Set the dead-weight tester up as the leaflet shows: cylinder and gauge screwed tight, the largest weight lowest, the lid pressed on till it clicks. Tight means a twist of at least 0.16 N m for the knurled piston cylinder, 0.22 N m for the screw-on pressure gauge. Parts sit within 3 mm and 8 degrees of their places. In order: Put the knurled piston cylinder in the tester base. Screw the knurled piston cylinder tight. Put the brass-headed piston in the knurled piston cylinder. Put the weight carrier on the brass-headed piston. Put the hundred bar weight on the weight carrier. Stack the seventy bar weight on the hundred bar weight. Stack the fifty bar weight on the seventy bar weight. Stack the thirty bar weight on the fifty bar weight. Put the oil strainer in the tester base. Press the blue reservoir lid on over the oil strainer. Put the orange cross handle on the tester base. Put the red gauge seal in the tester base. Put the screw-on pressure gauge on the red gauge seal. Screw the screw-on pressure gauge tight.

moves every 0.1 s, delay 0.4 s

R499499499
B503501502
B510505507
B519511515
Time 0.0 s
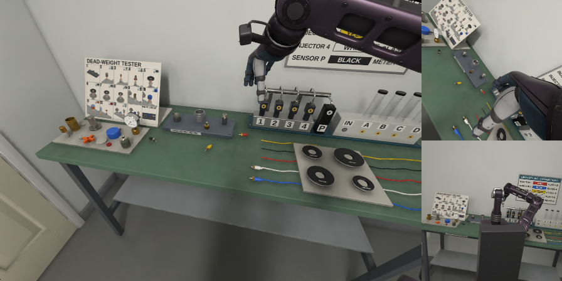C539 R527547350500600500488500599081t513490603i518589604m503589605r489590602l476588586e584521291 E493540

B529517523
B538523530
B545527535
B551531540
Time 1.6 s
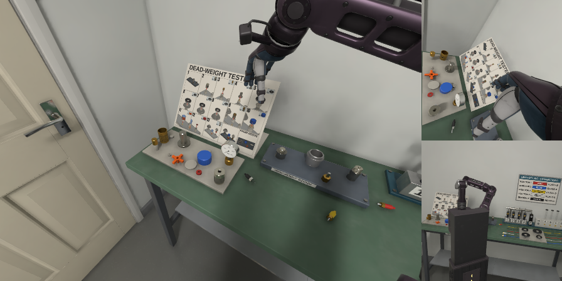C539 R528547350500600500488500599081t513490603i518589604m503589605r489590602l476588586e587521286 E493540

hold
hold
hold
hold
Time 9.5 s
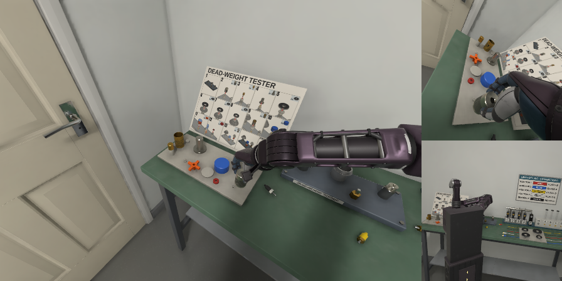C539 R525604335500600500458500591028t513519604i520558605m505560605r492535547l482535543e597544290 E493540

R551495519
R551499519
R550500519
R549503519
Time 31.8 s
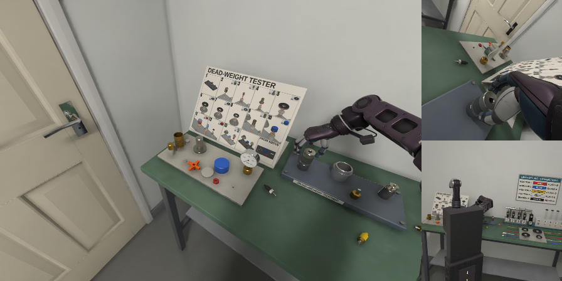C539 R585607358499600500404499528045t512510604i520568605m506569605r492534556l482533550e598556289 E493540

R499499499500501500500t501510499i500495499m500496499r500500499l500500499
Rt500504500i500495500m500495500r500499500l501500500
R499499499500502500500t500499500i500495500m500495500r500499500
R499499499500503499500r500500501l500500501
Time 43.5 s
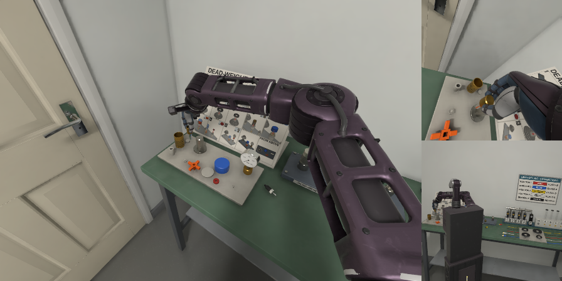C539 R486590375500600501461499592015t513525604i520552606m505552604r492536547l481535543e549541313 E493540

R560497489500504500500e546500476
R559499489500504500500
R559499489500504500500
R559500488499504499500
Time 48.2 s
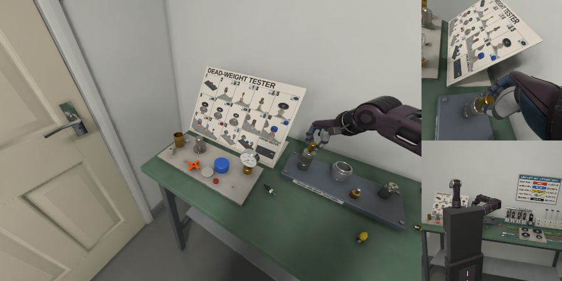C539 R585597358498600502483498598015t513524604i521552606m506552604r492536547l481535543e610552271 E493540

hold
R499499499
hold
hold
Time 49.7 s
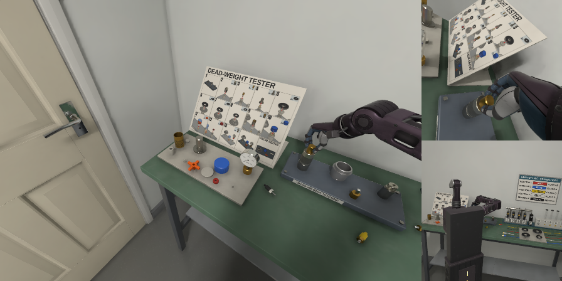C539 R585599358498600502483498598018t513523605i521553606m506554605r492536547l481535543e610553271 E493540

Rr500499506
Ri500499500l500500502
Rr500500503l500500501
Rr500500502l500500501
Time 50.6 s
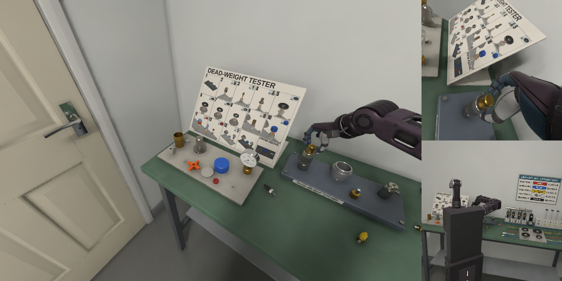C539 R585599358498600502483498598038t513514604i520564605m506565605r492534555l482533549e610553271 E493540

R481476505500499500500
R468475510500498500500
R454482513500496500500
R446490514500496500500
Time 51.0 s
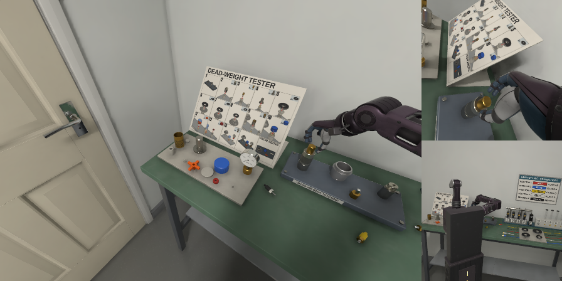C539 R585596358498600502483498598038t513514604i520564605m506565605r492534555l482533550e610552271 E493540

R443497514499496500500e478487530
R442499515499496500500
R442499516500495499500
R442498516501495499500
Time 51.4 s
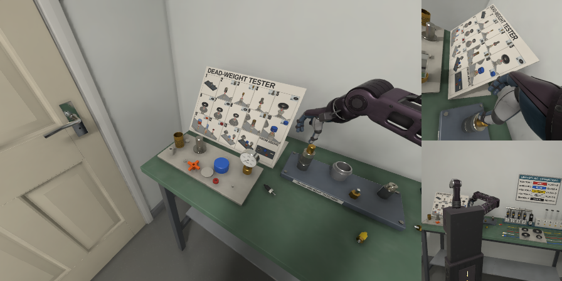C539 R575588361498600502480498598045t513510604i520568605m505569605r492534556l482533550e607549277 E493540

R443499516500496500500
R443499516500496500500
R443501516500496500500e461493527
R442503516501495500500
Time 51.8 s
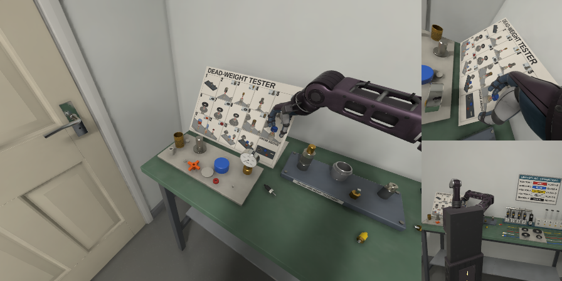C539 R553587367499600501474499597046t513510604i520568605m505569605r492534556l482533550e597544289 E493540

R442506515501495500500
R442510513500495500500
R442515513500496499500
R444518512501496499500
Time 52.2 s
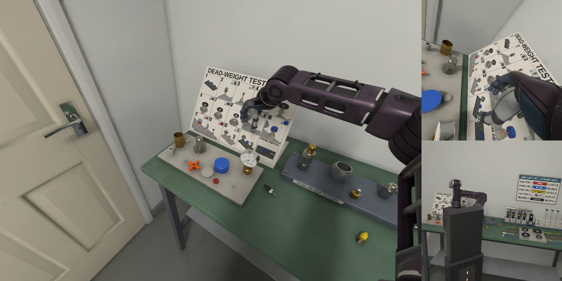C539 R531587374499600500469500595046t513510604i520568605m505569605r492534556l482533550e583542301 E493540

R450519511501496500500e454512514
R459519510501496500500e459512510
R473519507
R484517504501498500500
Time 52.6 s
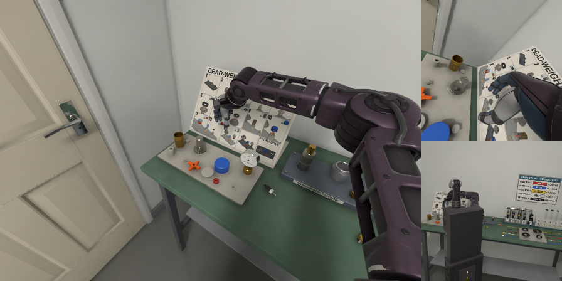C539 R509591380500600499463501593046t513510604i520568605m505569605r492534556l482533550e565544311 E493540

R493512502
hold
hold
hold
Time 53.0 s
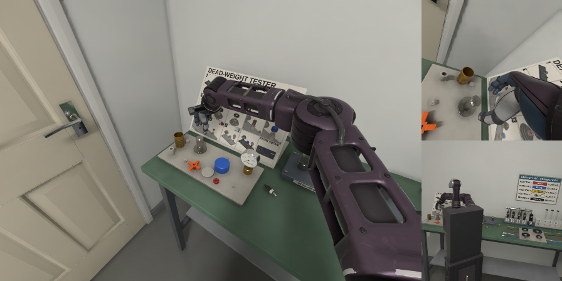C539 R493599384500600500458500591046t513510604i520568605m505569605r492534556l482533550e549548315 E493540

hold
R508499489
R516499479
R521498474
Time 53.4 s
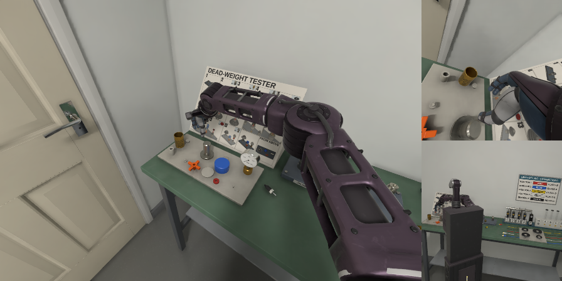C539 R491602385500600500457500590046t513510604i520568605m505569605r492534556l482533550e547551315 E493540

R519498477
R511499486
R504502494
hold
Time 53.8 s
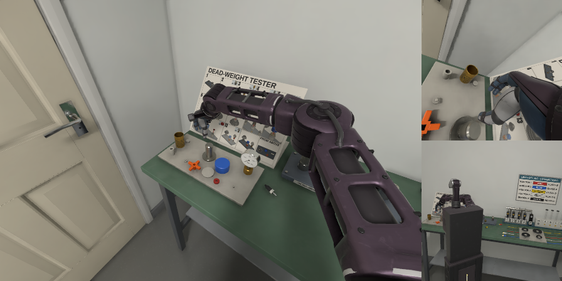C539 R494602381500600501457500590046t513510604i520568605m505569605r492534556l482533550e553549314 E493540

hold
R499499498
hold
hold
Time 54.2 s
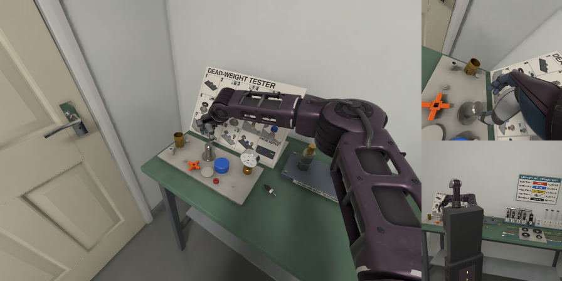C539 R499602376500600501457499590046t513510604i520568605m505569605r492534556l482533550e561548313 E493540

R501498496500501499500
R503497494
R503498495
R502500497
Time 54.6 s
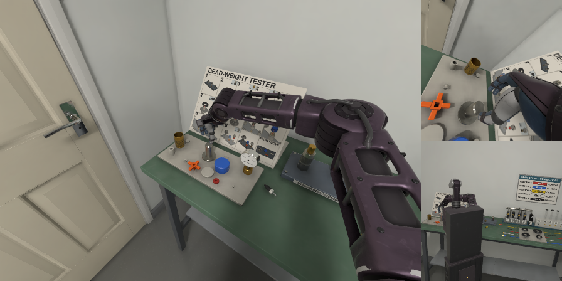C539 R499602376500600500457500590046t513510604i520568605m505569605r492534556l482533550e561548312 E493540

hold
hold
hold
R498513499
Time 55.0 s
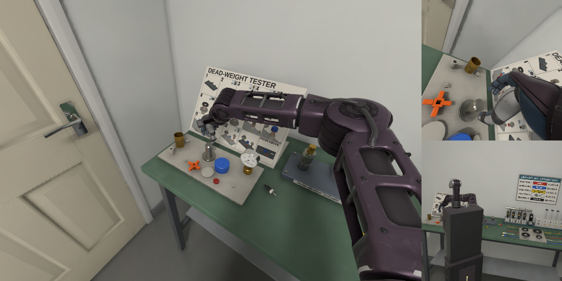C539 R500601374501600500458500591046t513510604i520568605m505569605r492534556l482533550e562547312 E493540

R498526499e497510502
R498530498
R499522499
R499512498
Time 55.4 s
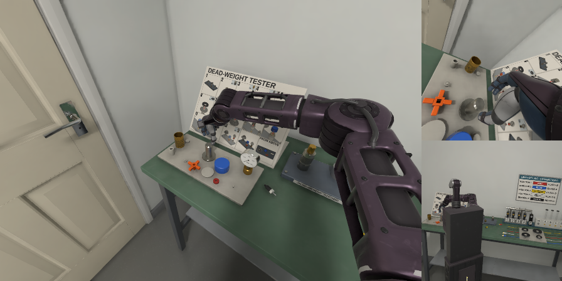C539 R500602374501600500458500591046t513510604i520568605m505569605r492534556l482533550e562547312 E493540

hold
hold
Rt500507500i500494500m500495500
Rt500513500i500488500m500489500
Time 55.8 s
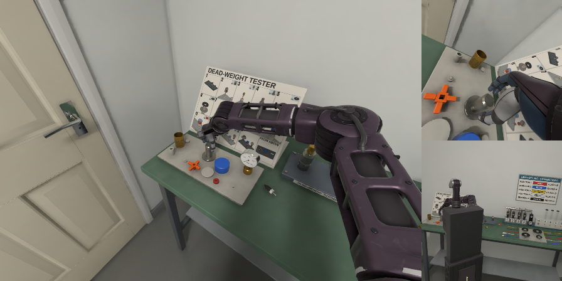C539 R500611374501600500458500591046t513510604i520568605m505569605r492534556l482533550e561551313 E493540

Rt500513500i500488500m500489500
Rt500510500m500489500
Rt500501500i500500499m500501500
Rt501506498i499496499m500498499r500500499l500500499
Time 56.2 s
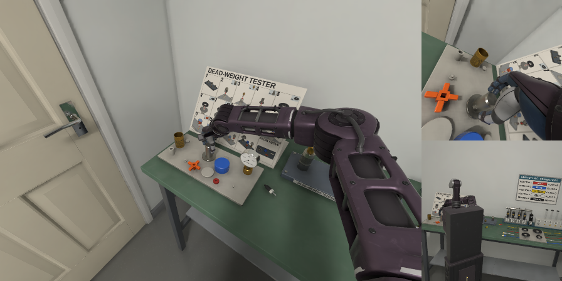C539 R500613374501600500458500591040t513513605i520565605m505566605r492534556l482533550e561552313 E493540

Rt501515495i499492498m500494497r500500497l500500498
Rt502520493i499488497m500490496
Rm500491497l500500498
Rt502519494i498488497m500490497r500500498l501500498
Rr500500498
Rr500500498l500500498
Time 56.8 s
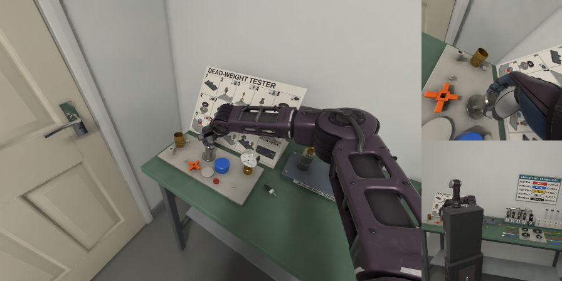C539 R500613374501600500458500591023t513522604i520558605m505558605r492534554l482533549e561552313 E493540

hold
Rm500491497r500500498l500500498
hold
Rr500500498l500501498
R499498499
R499496499
R500492499r500501499l500501499
R500487499
R505477498
R512465495
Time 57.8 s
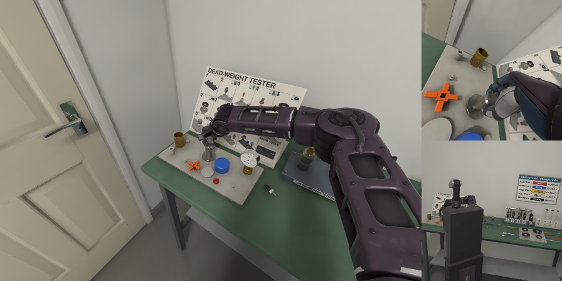C539 R500613374501600500458500591023t513522604i520557605m505558605r492534549l482534544e561552313 E493540

R523456492500501500500r499501499
R531453490500502500500e528476485
R536454491500503500500e530477482
R538456491500503500500e530482481
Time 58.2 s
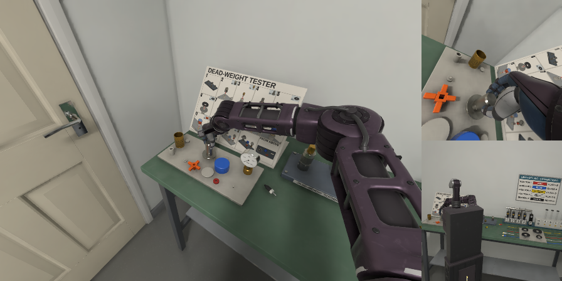C539 R501609374501600500458500591023t513522604i520557605m505558605r492535548l482535543e562550312 E493540

R540460491500503500500e530485480
R544465491499503500500e530488478
R549473490499504500500
R553482489500504500500
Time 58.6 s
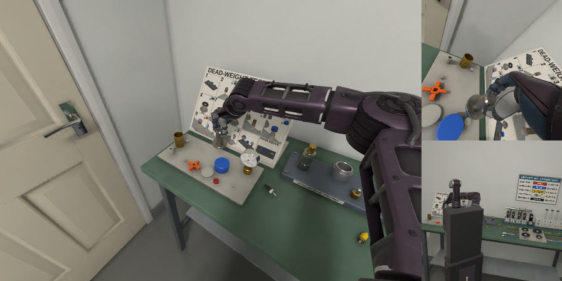C539 R512592371501600501460500592023t513522604i520557605m505558605r491535547l482535543e573541307 E493540

R554490488500505500500
R554495489500505500500
R554498488499505499500
R555499488500505499500e527507471
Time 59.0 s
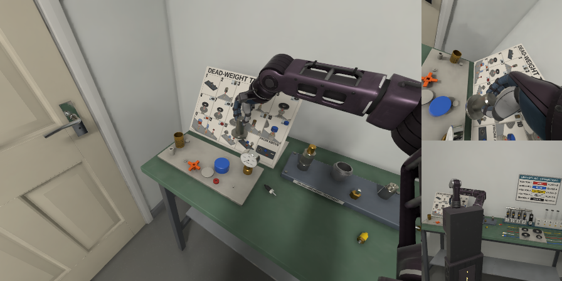C539 R529579368500600500464500593023t513522604i520557605m505558605r491535547l482535543e585537298 E493540

R555499487500505499500
R556498488500505500500
R553499488500505500500
R548502489500505500500
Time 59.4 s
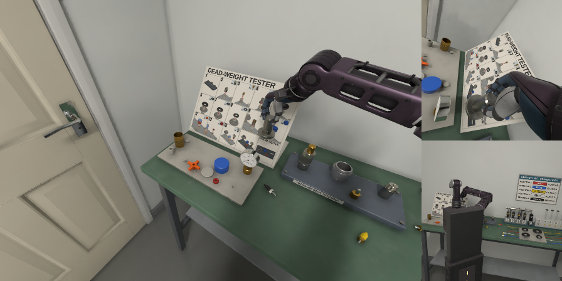C539 R550577364500600500470500596023t513522604i520557605m505558605r491535547l482535543e597540288 E493540

R539504490500504499500
R530506492500504499500
R519506495500503499500
R508504498
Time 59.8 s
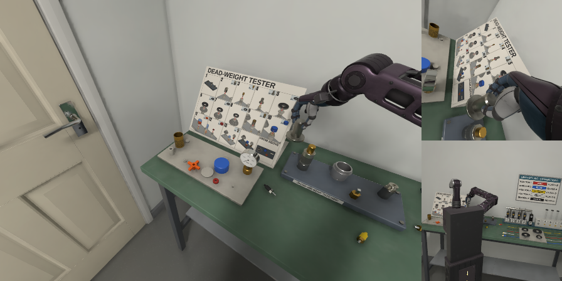C539 R572577360500600500477500597023t513522604i520557605m505558605r491535547l482535543e605544278 E493540

R501502499
hold
hold
hold
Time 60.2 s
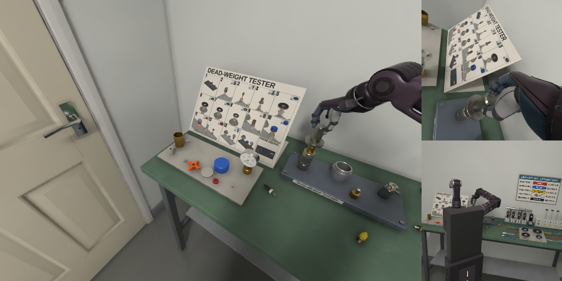C539 R585580357500600500482500598023t513522604i520557605m505558605r491535547l482535543e609548272 E493540

hold
R497499499
R496501498501500501500
R496503498
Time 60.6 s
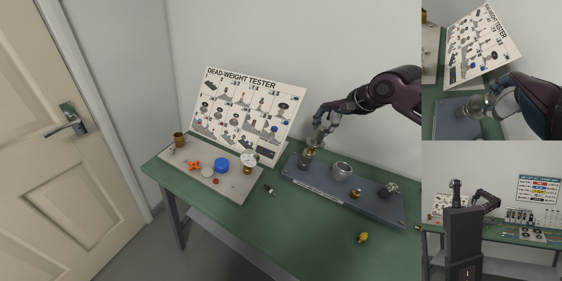C539 R586581357501600500482500598023t513522604i520557605m505558605r491535547l482535543e609548272 E493540

R498504499
R499505499
R499505499
R498504499
R498504500
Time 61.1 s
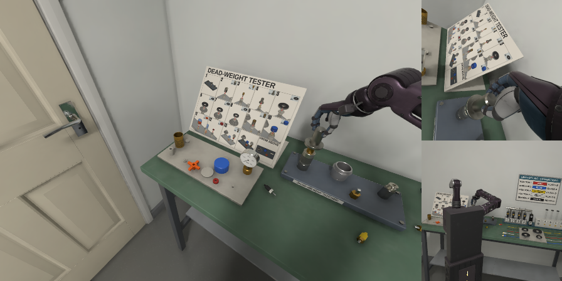C539 R585582357500600501482499598023t513522604i520557605m505558605r491535547l482535543e609549271 E493540

R499504500
R499505499
R499504499
R499504498
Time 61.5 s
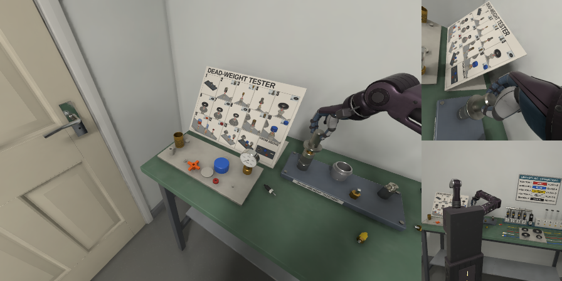C539 R585585357500600501482499598023t513522604i520557605m505558605r491535547l482535543e610549271 E493540

R499504499
R499504499
R499502499
hold
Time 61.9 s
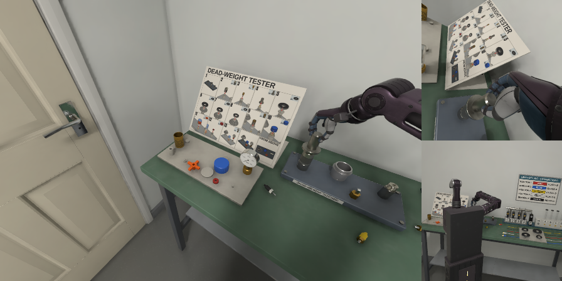C539 R585587357500600501482499598023t513522604i520557605m505558605r491535547l482535543e610550271 E493540

hold
hold
R499500499t501510498i499494499m500495499
Rt499500500i500499500m500499500
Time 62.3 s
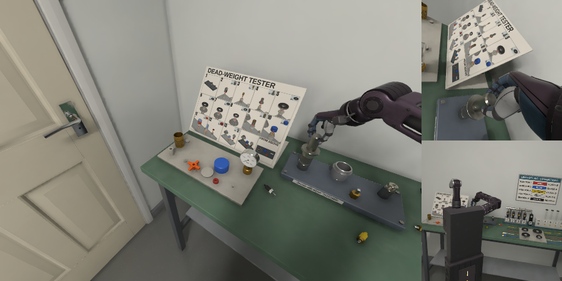C539 R585589357500600501482499598023t513522604i520557605m505558605r491535547l482535543e610551271 E493540

Rt500498500i500502500m500502500
Rt500496500i500504500m500504500
Rt500490500i500510500m500511500r500500501l500500501
Rt500489500i500510500m500511500r500499505l501498502
Rt500493500i500506500m500506500r500499504l500498504
Rm500501500l500499502
Rr500500502l500500502
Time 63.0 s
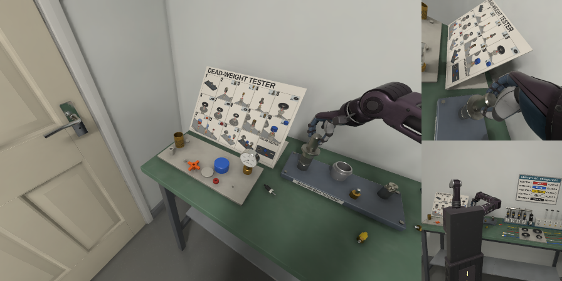C539 R585589357500600501482499598028t513520604i520560606m505560605r491535547l482535543e610551271 E493540

Rl500501503
Rr500500502
Rr500500502l500500501
R499497499l500500501
